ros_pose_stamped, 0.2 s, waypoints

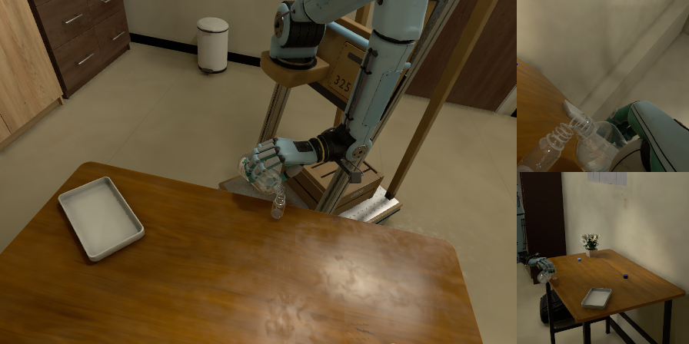R 561 258 61, 67 -22 -71, 71 -12 70, 48, tips 17 14 124, 21 76 125, 3 78 125, -12 80 122, -28 76 109. Camera 880 635 576, -45 -55 -71, -83 55 10
pose: {position: {x: 0.5608, y: 0.2580, z: 0.0611}, orientation: {x: 0.721, y: 0.581, z: 0.208, w: 0.317}}
gripper: {position: 0.0480}
thumb: {thumb_x: 0.0168, thumb_y: 0.0136, thumb_z: 0.1243}
index: {index_x: 0.0210, index_y: 0.0756, index_z: 0.1255}
middle: {middle_x: 0.0035, middle_y: 0.0777, middle_z: 0.1251}
ring: {ring_x: -0.0125, ring_y: 0.0800, ring_z: 0.1216}
little: {little_x: -0.0282, little_y: 0.0759, little_z: 0.1091}

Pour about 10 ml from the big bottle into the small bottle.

pose: {position: {x: 0.5607, y: 0.2583, z: 0.0615}, orientation: {x: 0.720, y: 0.581, z: 0.207, w: 0.317}}
gripper: {position: 0.0336}
thumb: {thumb_x: 0.0171, thumb_y: 0.0447, thumb_z: 0.1172}
index: {index_x: 0.0206, index_y: 0.0588, index_z: 0.1223}
middle: {middle_x: 0.0038, middle_y: 0.0685, middle_z: 0.1231}
ring: {ring_x: -0.0126, ring_y: 0.0776, ring_z: 0.1212}
little: {little_x: -0.0278, little_y: 0.0747, little_z: 0.1091}
